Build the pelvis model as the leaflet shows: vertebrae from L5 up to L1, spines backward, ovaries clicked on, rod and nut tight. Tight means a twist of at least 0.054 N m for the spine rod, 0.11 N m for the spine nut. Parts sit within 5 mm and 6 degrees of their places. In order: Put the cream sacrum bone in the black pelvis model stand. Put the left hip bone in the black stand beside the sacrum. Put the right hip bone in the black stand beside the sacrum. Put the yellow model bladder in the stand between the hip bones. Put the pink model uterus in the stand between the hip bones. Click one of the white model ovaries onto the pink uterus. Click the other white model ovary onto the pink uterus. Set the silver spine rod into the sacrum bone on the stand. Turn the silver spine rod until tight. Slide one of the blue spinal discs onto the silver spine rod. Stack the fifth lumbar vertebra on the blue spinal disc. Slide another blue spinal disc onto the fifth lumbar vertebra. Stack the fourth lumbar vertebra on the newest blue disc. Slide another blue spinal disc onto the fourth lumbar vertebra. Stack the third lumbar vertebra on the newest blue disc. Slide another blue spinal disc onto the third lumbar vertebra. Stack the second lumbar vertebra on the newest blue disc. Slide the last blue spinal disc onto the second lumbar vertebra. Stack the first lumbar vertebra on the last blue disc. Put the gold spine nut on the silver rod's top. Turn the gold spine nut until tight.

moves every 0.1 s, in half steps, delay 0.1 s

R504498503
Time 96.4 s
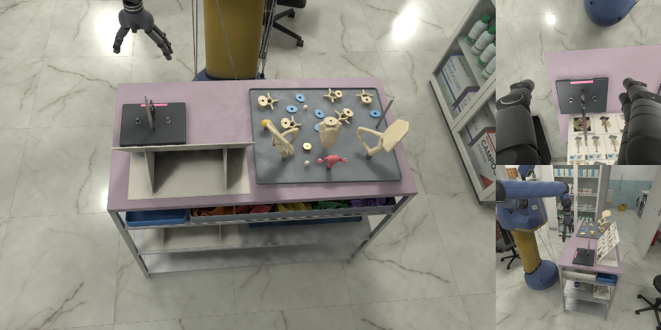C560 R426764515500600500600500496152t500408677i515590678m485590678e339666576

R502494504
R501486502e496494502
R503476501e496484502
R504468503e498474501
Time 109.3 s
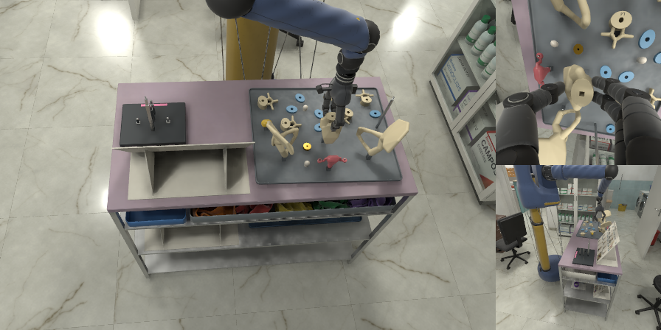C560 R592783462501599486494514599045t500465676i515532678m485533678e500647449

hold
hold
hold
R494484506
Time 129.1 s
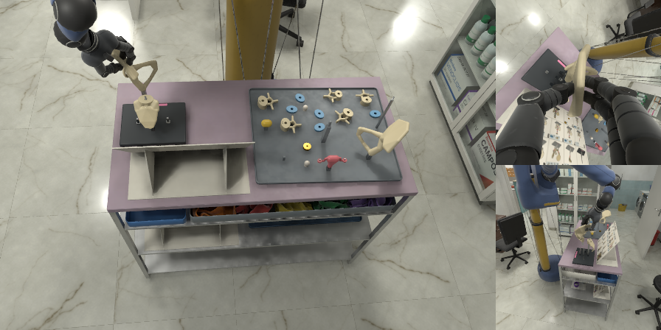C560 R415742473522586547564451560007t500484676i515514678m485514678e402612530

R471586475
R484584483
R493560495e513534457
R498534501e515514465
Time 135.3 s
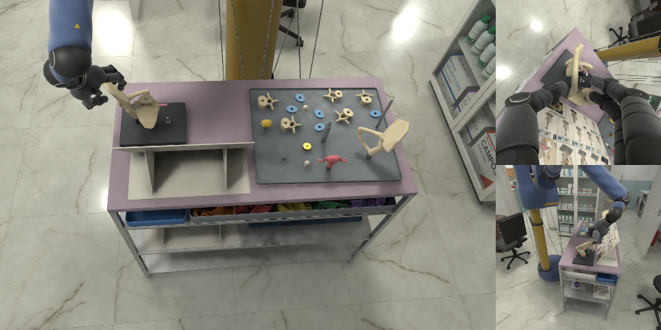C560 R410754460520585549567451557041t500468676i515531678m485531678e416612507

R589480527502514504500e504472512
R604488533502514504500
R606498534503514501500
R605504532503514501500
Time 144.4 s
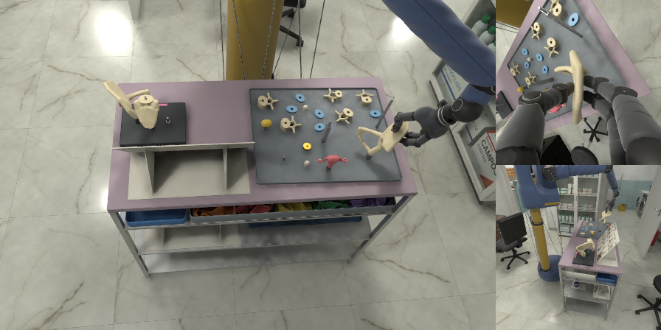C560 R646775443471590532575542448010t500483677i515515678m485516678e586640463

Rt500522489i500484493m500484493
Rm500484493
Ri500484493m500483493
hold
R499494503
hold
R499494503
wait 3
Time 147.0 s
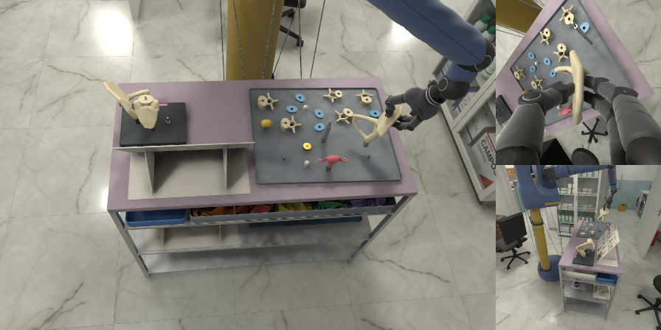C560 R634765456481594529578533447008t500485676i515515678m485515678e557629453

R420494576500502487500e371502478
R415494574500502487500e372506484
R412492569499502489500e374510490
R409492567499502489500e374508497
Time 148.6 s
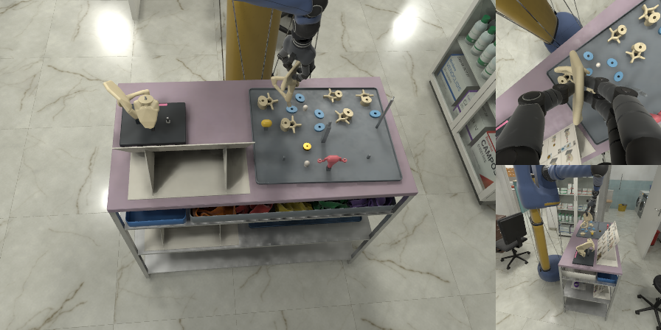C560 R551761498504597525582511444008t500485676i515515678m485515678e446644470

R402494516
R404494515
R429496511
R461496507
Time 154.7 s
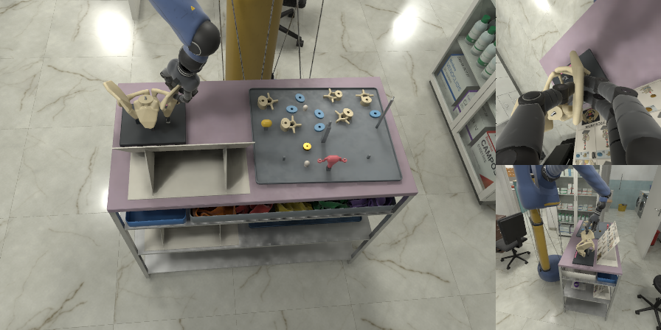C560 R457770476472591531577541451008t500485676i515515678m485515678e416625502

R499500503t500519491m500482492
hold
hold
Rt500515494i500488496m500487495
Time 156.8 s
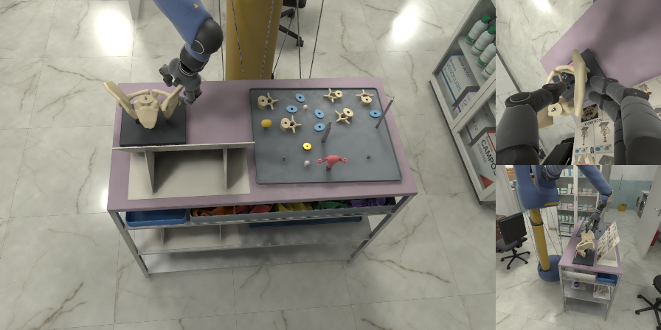C560 R459764473472591531577541451040t500468677i515530678m485530678e419619501

R521450493498498496500t500496500i500505500m500504500e528438497
R531474511495496491500t500491500i500509500m500509500e520440508
R545490530493492486500e505458518
R564512548490488481500
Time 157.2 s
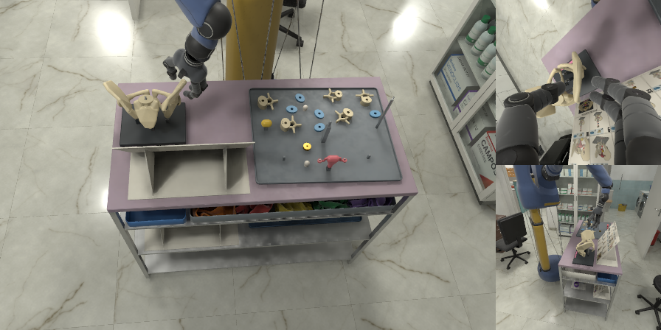C560 R466754472474593528580537452051t500462677i515536678m485536678e424603502

R577530556488486477500
R587540549489486479500i500501500
R592542537488486481500
R597546525488484481500
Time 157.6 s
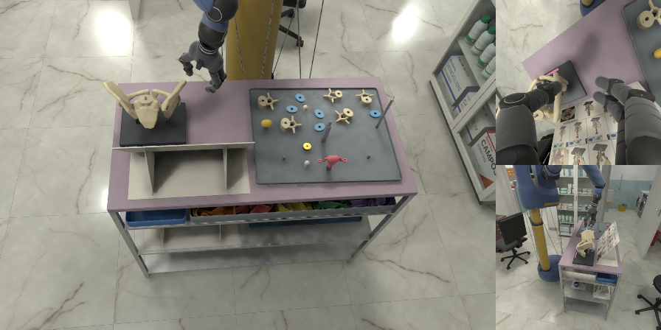C560 R483761482485597518589521459058t500459677i515539678m485539678e421609502

R599546520489486483500
R600548510489486488500
R598550502490488490500
R590548495492488493500
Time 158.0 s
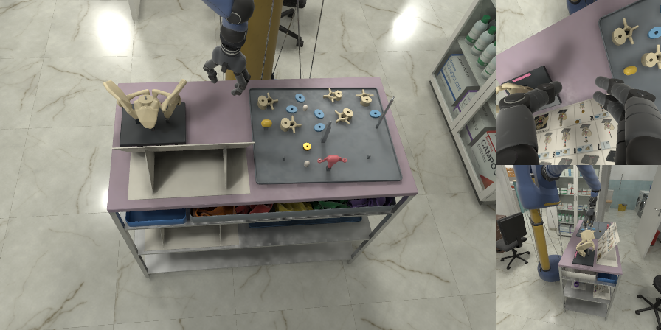C560 R501770485493599510594510467058t500459677i515539678m485539678e421624496

R583542490493490495500
R577542484494492497500
R571544476494492497500
R570548474494492497500
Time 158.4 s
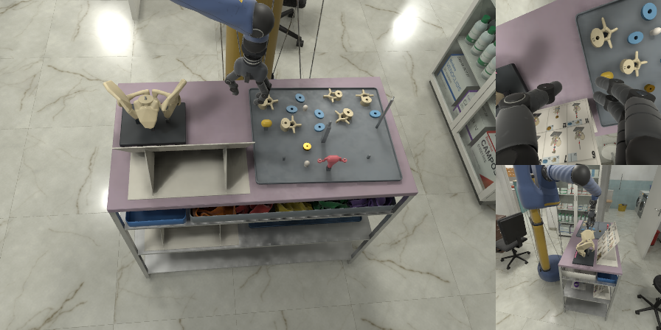C560 R522782481498600505597504474058t500459677i515539678m485539678e425665488

R569552472494492497500
R566554474493492499500
R547542482493492499500e533570489
R525528491e515514490
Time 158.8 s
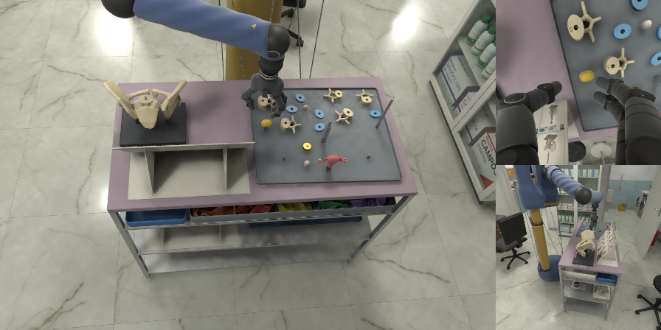C560 R536793475500600502598501480058t500459677i515539678m485539678e433689485

R507512496
R501502502497498499500
hold
hold
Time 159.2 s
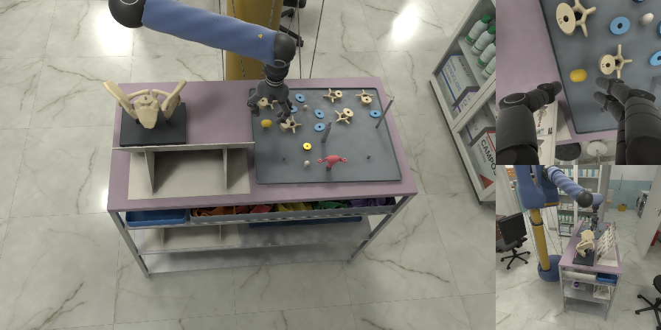C560 R538796474500600500598500482058t500459677i515539678m485539678e434689484

R501512502e497492499
R501528502e501492497
R499544503e502500499
R497554504e500514504
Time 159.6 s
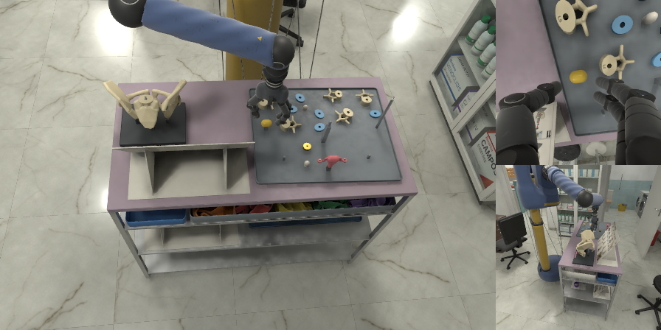C560 R538801474500600500598500482058t500459677i515539678m485539678e435689483

R498546505
R500528504
R501510506
hold
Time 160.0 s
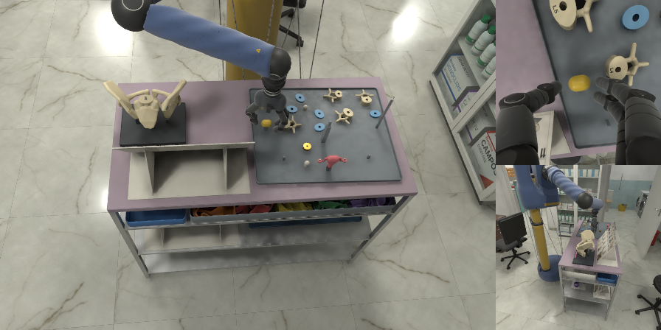C560 R538810474500600500598500482058t500459677i515539678m485539678e436693484

R501496502
Rt500504500i500496500m500496500
Rt500512500i500488500m500488500
Rt500512500i500488500m500488500
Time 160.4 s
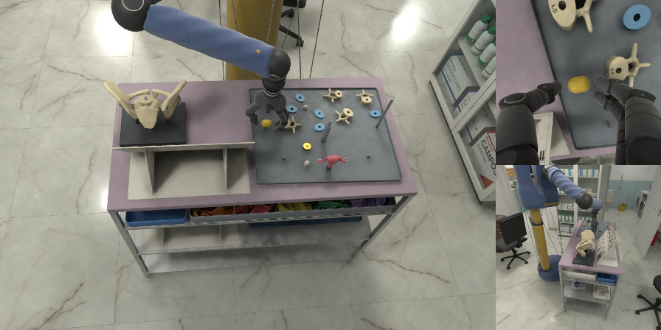C560 R538810474500600500598500482054t500461677i515538678m485538678e436693484

Rt500512500i500488500m500488500
Rt500503499i500498499m500498499
Rt500505498i500496498m500497498
Rt500509497i500492497m500496498
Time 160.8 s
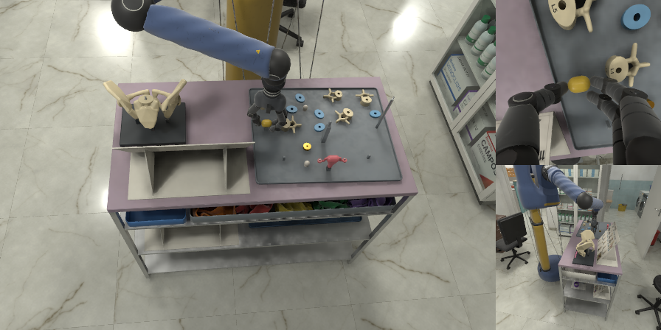C560 R538810474500600500598500482035t500470677i515530678m485526678e436693484

Rt500510497i500491498m500494499
Rt500510497i500489498m500494499
Rt500510497i500488497
Ri500487497
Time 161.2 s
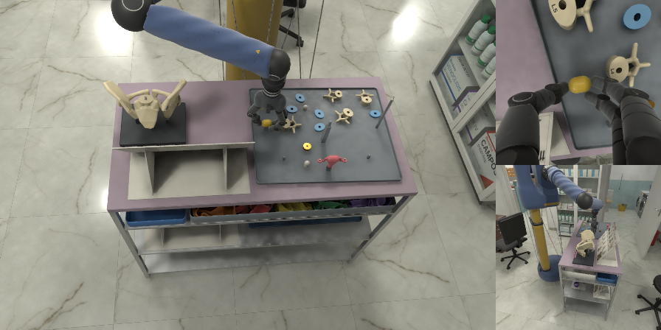C560 R537810474500600500598500482030t500473676i515530678m485520676e436693484

Rm500498500
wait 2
R501490502
R500484500
R500474500
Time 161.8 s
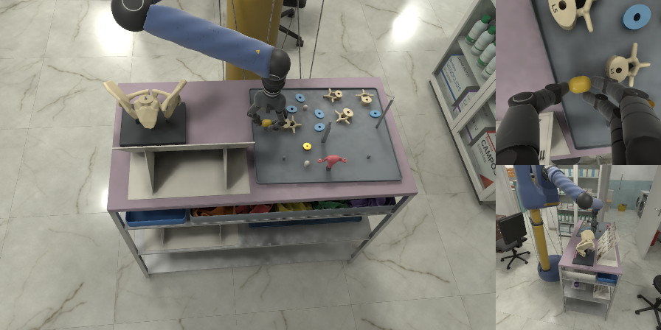C560 R538810474500600500598500482029t500473676i515530678m485518676e436692484

R501468502t500510498i500486497
R501468502
R499474503
R499484503i500485496m500499500
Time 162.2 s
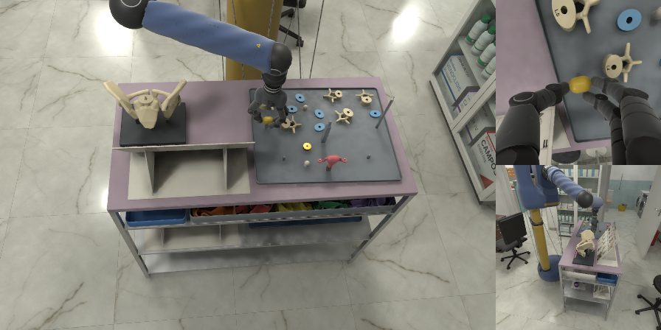C560 R538803474500600500598500482028t500474676i515531679m485518676e435689484

hold
hold
R496484505
R487468505
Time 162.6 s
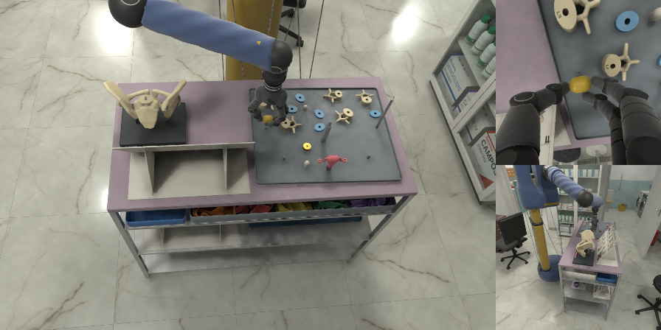C560 R537802474500600500598500482028t500474676i515531679m485517676e434688484

R466448504502500499500
R446432506
R435422510501500497500
R433422515503500496500
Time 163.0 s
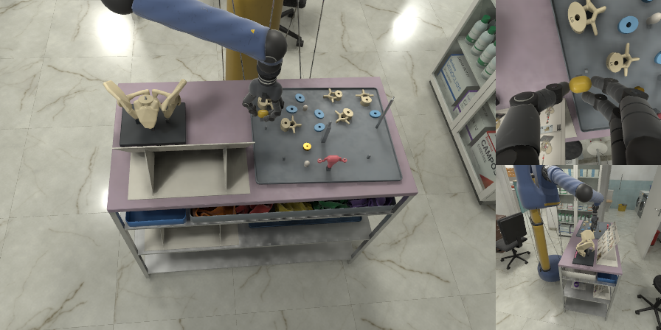C560 R529791474501600500598499482028t500474676i515531679m485517676e426667487

R431422516e456342541
R431424514e459348551
R430426512
R427428516504500498500
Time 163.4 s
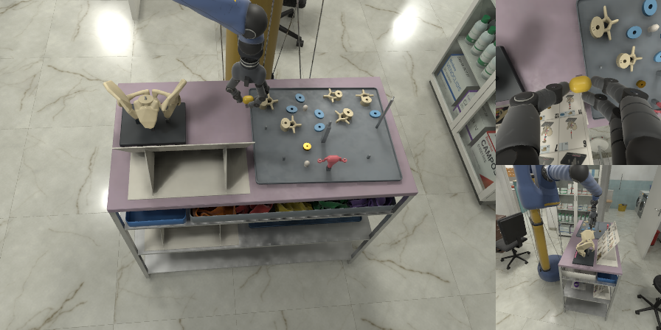C560 R514775476502600501598498482028t500474676i515531679m485517676e418636496

R424428520
R420430520
R413432519501500497500
R407436520
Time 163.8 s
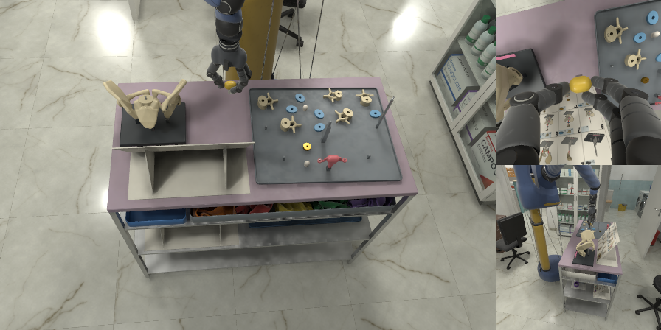C560 R497760480503600502598498482028t500474676i515531679m485517676e414606514

R400442521
R395454519
R391466517
R390482520
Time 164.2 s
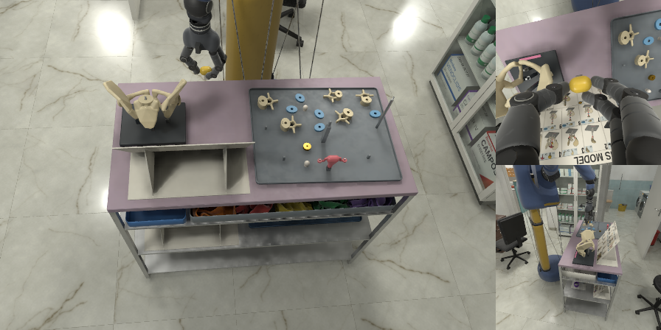C560 R478750483504600502598497482028t500474676i515531679m485517676e413589530

R394500522501500502500e506458549
R392516519499500503500e506472528
R397532511
R407552508497500504500
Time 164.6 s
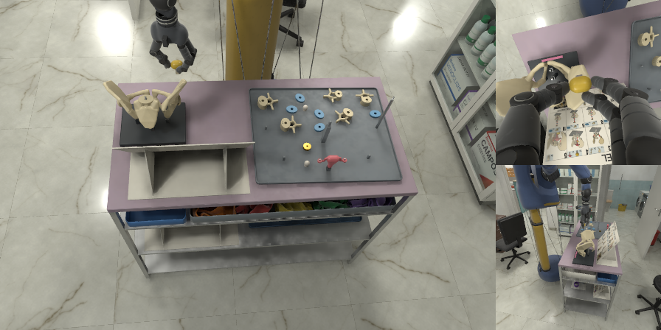C560 R451751486503600502598497482028t500474676i515531679m485517676e413579544

R420570506
R433580502498500505500
R448584500
R463590499
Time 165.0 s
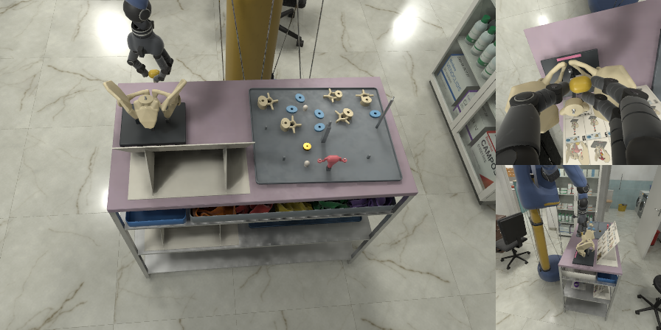C560 R434767487501600501598499483028t500474676i515531679m485517676e409588538

R478584501
R489564501
R498536501
R503514501
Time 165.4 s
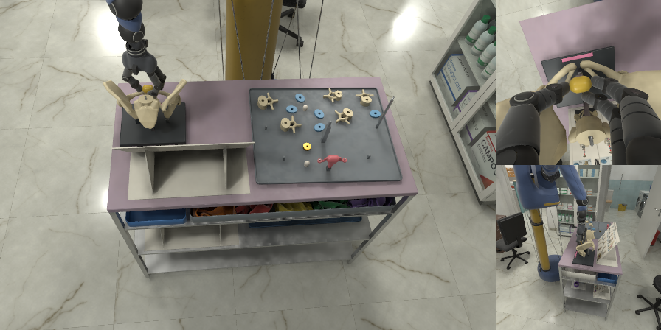C560 R429782486501600501598499483028t500474676i515531679m485517676e408597531

hold
R501496502498500501500
Rt500508497i500484495
hold
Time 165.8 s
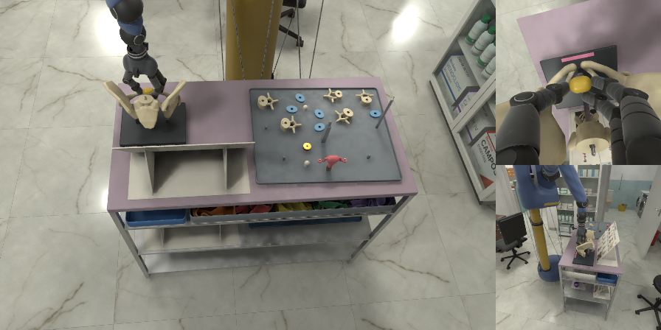C560 R429784486500600500598500483028t500474676i515531679m485517676e408599530

hold
R504502503500502500500
R504506503
R503508501
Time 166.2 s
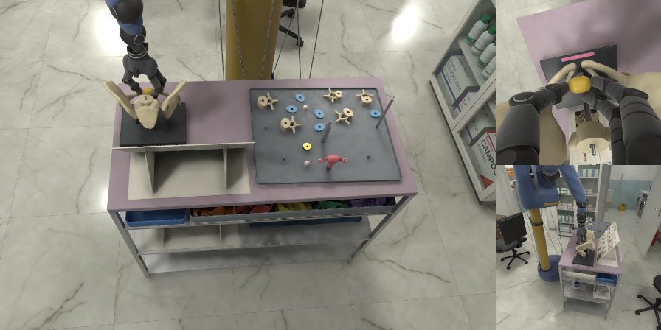C560 R429785486501600500598499482028t500473676i515530678m485517676e407600530

R503508501
R503510501
R503508501
hold
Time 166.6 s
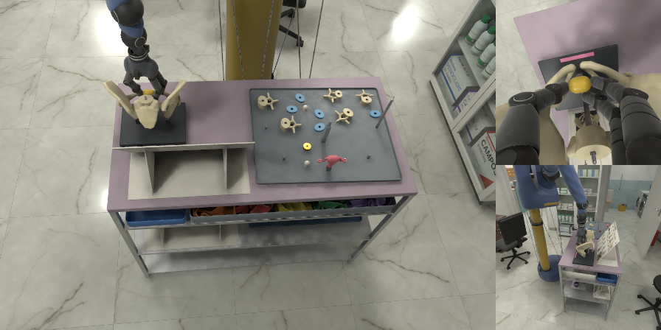C560 R430787486501600500598499482028t500473676i515529678m485517676e407601529

hold
R500506500
hold
R503504501
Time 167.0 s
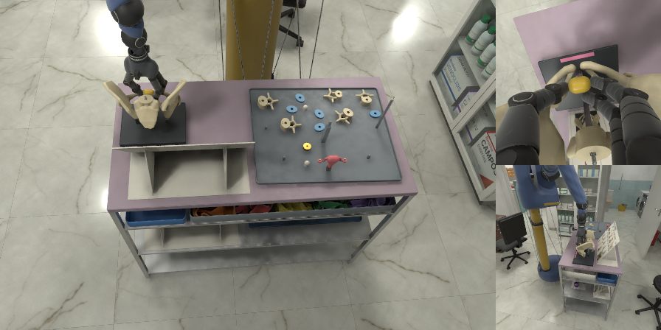C560 R429787486500600500598500482028t500472676i515529678m485517676e407601528

R506496499
R504490500
R501486502t500510498i500487497
R502488504
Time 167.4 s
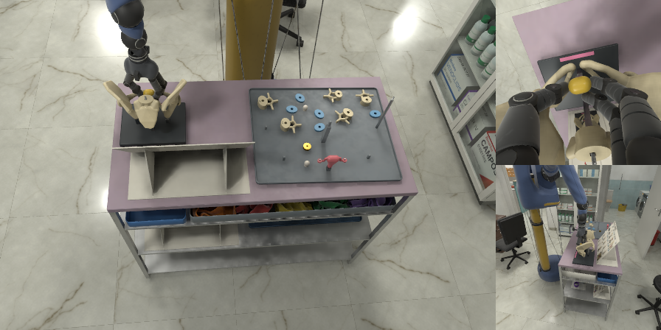C560 R430787486501600500598500482027t500473676i515528678m485517676e407601529

R502492504
hold
hold
R501500502499504498500e494512501
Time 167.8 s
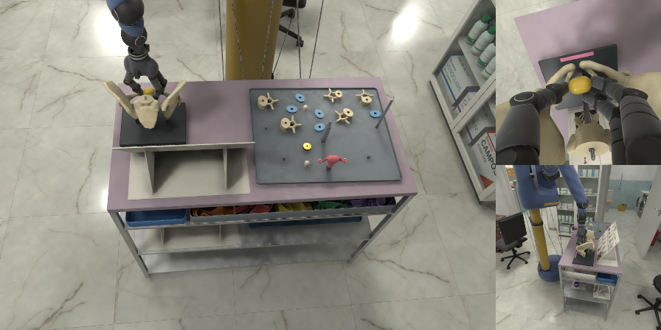C560 R430786486500600500598500482027t500473677i515529678m485517676e408600529

R501500502501506497500e492514502
R501504502501506497500t500509497i500486496m500501500
R503508501501504497500
R503510501t500508497
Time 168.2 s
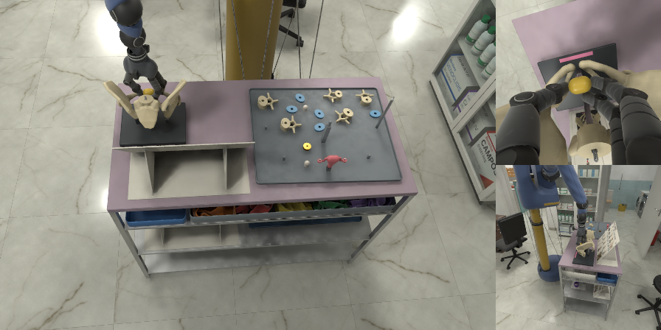C560 R430787486502600500598498478028t500473677i515529678m485517676e406602529

R503508501500502500500t500509497
Rm500499500
Rt500510497i500485496
hold
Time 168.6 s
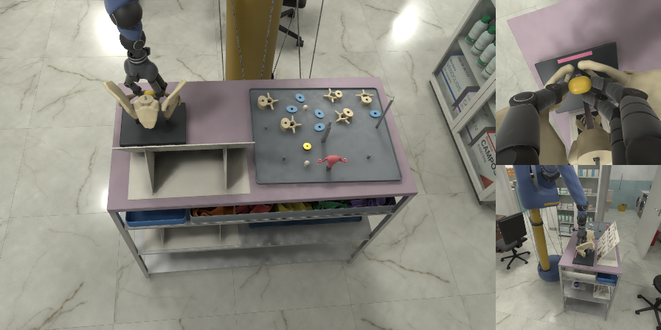C560 R430789486503600501597498477028t500473677i515529678m485517676e406603529

hold
R501504502
R501508502
R503510501
R503508501
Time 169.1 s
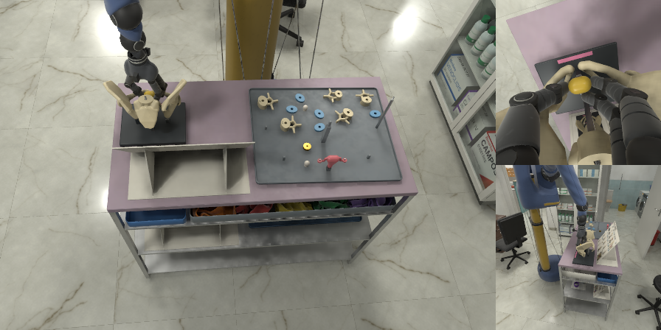C560 R430790486503600501597498477028t500473677i515529678m485517676e406604528

R503504501
hold
hold
Rt500505499i500492498
Rt500501500i500499500
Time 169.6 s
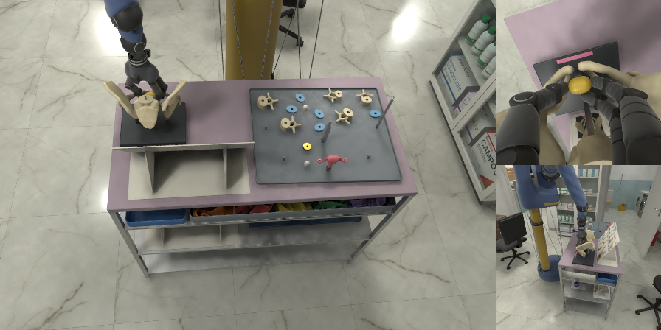C560 R430791486503600501597498477028t500473677i515529678m485518676e406605527

Rt500498500i500501500m500502500
Rt500497500i500503500m500503500
Rt500496499i500503499m500505500
Rt500494500i500506500m500511501
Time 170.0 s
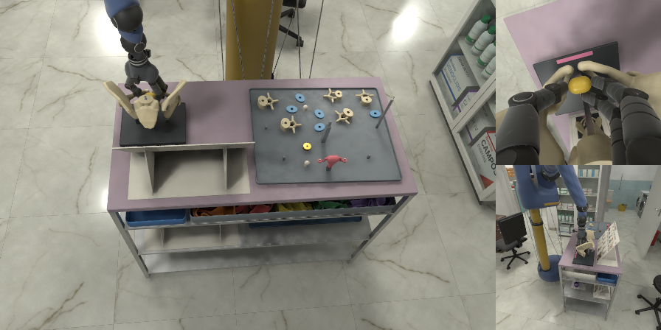C560 R430792486503600501597498477032t500471677i515531679m485519676e406605527

R501498502t500494500i500503500m500511502
Rt500494501i500499500m500509502
Rt500495500m500505501
hold
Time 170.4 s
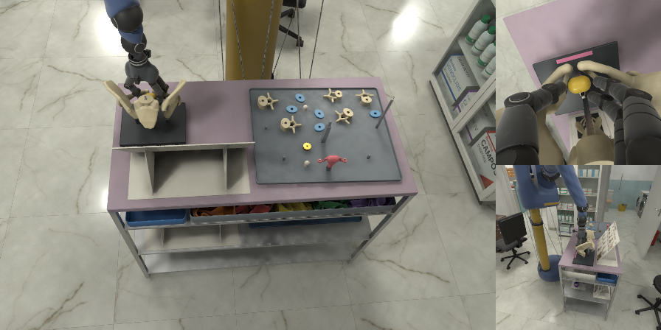C560 R430792485503600501597497477044t500467676i515534679m485531678e406605527

R501490502m500502500
R504478503t500496501
R504456503
R502432504
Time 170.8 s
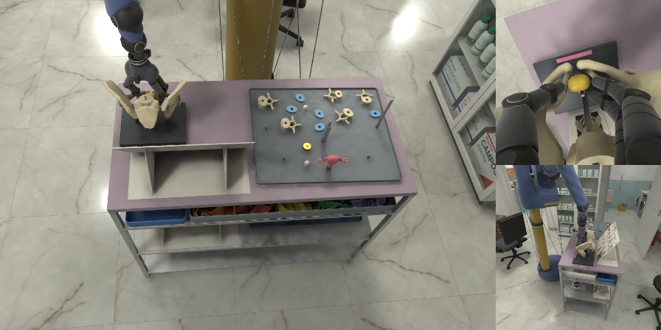C560 R431789485503600501597497477047t500463677i515533678m485533678e407602529

R501424502t500502500
R501434502t500503500
R511440503499494498500t500499500i500504500m500504500
R523438501497488499500t500498500
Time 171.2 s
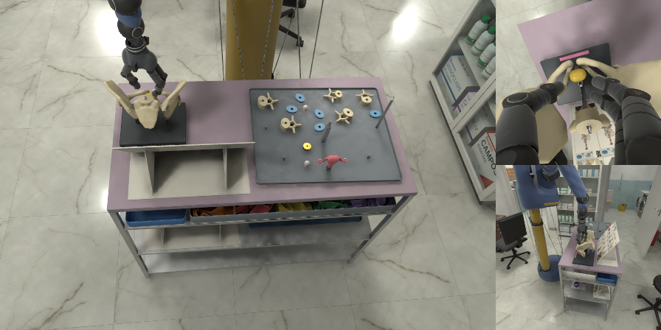C560 R431774486503600500597498477046t500464677i515533678m485533678e408590537

R545432499497486499500m500503500
R566430497499482498500e509470522
R582432493498480496500e510476515
R591438488496478497500e512482501
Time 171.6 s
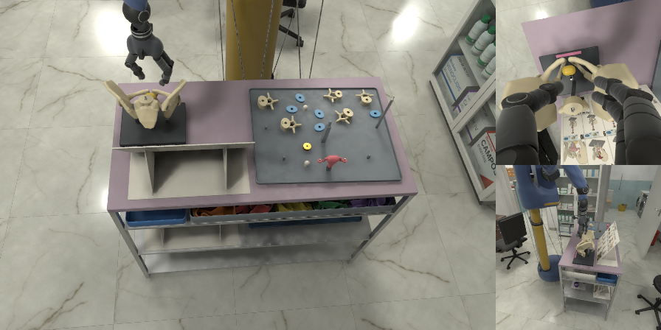C560 R439762485503600499599497488052t500462677i515537678m485536678e411584542

R595452483497478499500e509494484
R600468479497480499500
R604478474498480496500
R606484469498480496500
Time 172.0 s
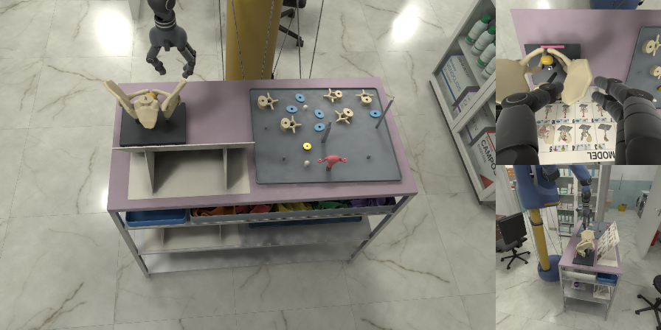C560 R462751481504600497600496505052t500462677i515537678m485536678e414582538

R608492470496480497500
R607498471496480500500
R607504471497482499500
R608510472497482499500
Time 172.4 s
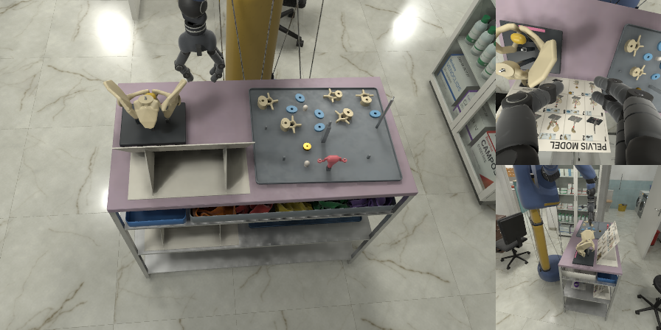C560 R485750474506600495598495520052t500462677i515537678m485536678e415592523

R607516471497482499500
R604520470496484500500
R599522468496484500500
R591520472496484500500
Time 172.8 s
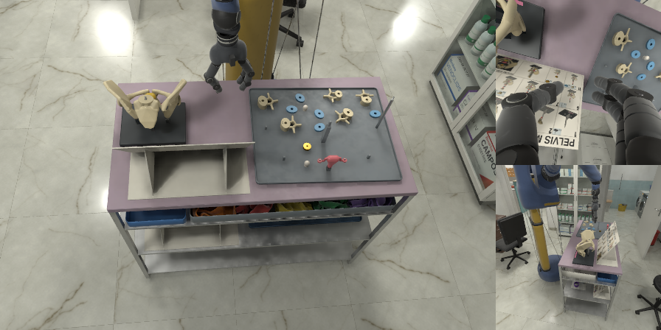C560 R508754467507600494594496533052t500462677i515537678m485536678e418613504

R584518476497486499500
R573518480497490499500
R561518483497492499500
R557516483496492502500
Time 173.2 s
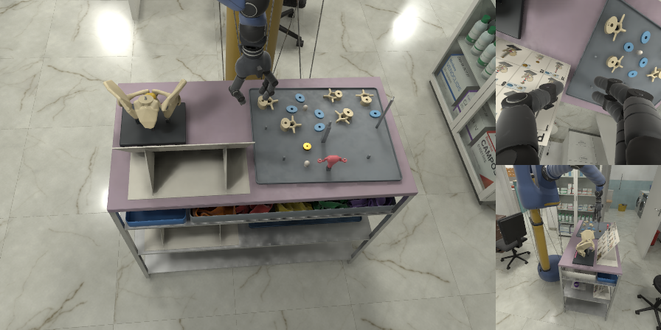C560 R525759462508599494591495542052t500462677i515537678m485536678e421639492

R545512487496492502500
R534508491
R527506495498496501500
R527506495
